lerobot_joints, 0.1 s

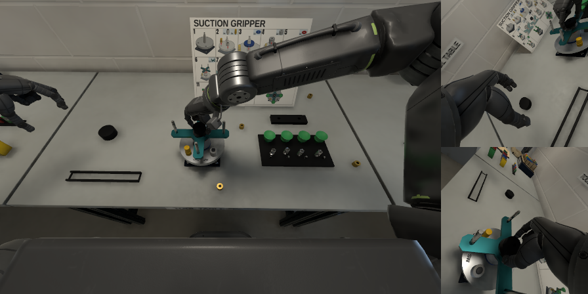R joints 112 23 -110 117 80 -42 39, 417 59 132, -1 -3 -100, 47 88 -3, 24, tips 13 15 105, 12 66 105, 6 36 53, -8 33 48, -18 35 43. L joints 125 102 -99 121 100 -79 -4, 381 400 222, 0 0 -100, -91 42 0, 64, tips 12 -1 105, 20 -78 105, 5 -78 105, -9 -34 56, -18 -33 50. Torso joints 686. Base. Head 0 57. Camera 123 2 493, 54 0 -84, 0 -100 0
{"right_j1.pos": 111.8, "right_j2.pos": 23.5, "right_j3.pos": -109.5, "right_j4.pos": 117.4, "right_j5.pos": 80.3, "right_j6.pos": -41.9, "right_j7.pos": 39.4, "right_grip.pos": 29, "right_thumb_x.pos": 13.4, "right_thumb_y.pos": 15.1, "right_thumb_z.pos": 104.6, "right_index_x.pos": 12.1, "right_index_y.pos": 66.2, "right_index_z.pos": 105.4, "right_middle_x.pos": 5.7, "right_middle_y.pos": 36.5, "right_middle_z.pos": 53.0, "right_ring_x.pos": -7.9, "right_ring_y.pos": 33.3, "right_ring_z.pos": 48.3, "right_little_x.pos": -18.0, "right_little_y.pos": 34.7, "right_little_z.pos": 43.1, "left_j1.pos": 125.1, "left_j2.pos": 102.5, "left_j3.pos": -98.9, "left_j4.pos": 121.0, "left_j5.pos": 99.8, "left_j6.pos": -78.6, "left_j7.pos": -3.9, "left_grip.pos": 79, "left_thumb_x.pos": 12.4, "left_thumb_y.pos": -1.2, "left_thumb_z.pos": 104.6, "left_index_x.pos": 19.5, "left_index_y.pos": -77.9, "left_index_z.pos": 105.3, "left_middle_x.pos": 4.9, "left_middle_y.pos": -77.8, "left_middle_z.pos": 105.4, "left_ring_x.pos": -8.6, "left_ring_y.pos": -34.1, "left_ring_z.pos": 55.5, "left_little_x.pos": -18.0, "left_little_y.pos": -32.6, "left_little_z.pos": 49.9, "t1.pos": 686.1, "forward.pos": 0.0, "left.pos": 0.0, "turn_left.pos": 0.0, "pan.pos": 0.1, "tilt.pos": 57.2}

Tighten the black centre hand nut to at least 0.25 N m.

{"right_j1.pos": 100.8, "right_j2.pos": 25.1, "right_j3.pos": -99.6, "right_j4.pos": 106.0, "right_j5.pos": 110.1, "right_j6.pos": -47.3, "right_j7.pos": -20.6, "right_grip.pos": 34, "right_thumb_x.pos": 13.4, "right_thumb_y.pos": 12.2, "right_thumb_z.pos": 104.5, "right_index_x.pos": 12.7, "right_index_y.pos": 66.9, "right_index_z.pos": 105.4, "right_middle_x.pos": 5.7, "right_middle_y.pos": 36.4, "right_middle_z.pos": 53.0, "right_ring_x.pos": -8.0, "right_ring_y.pos": 33.3, "right_ring_z.pos": 48.4, "right_little_x.pos": -17.5, "right_little_y.pos": 34.0, "right_little_z.pos": 43.5, "left_j1.pos": 125.1, "left_j2.pos": 102.5, "left_j3.pos": -98.9, "left_j4.pos": 120.9, "left_j5.pos": 99.9, "left_j6.pos": -78.6, "left_j7.pos": -3.9, "left_grip.pos": 80, "left_thumb_x.pos": 12.4, "left_thumb_y.pos": -0.8, "left_thumb_z.pos": 104.6, "left_index_x.pos": 19.5, "left_index_y.pos": -78.3, "left_index_z.pos": 105.3, "left_middle_x.pos": 4.9, "left_middle_y.pos": -77.6, "left_middle_z.pos": 105.4, "left_ring_x.pos": -8.6, "left_ring_y.pos": -34.1, "left_ring_z.pos": 55.6, "left_little_x.pos": -17.8, "left_little_y.pos": -32.5, "left_little_z.pos": 49.9, "t1.pos": 686.0, "forward.pos": 0.1, "left.pos": 0.0, "turn_left.pos": 0.0, "pan.pos": 0.0, "tilt.pos": 57.2}
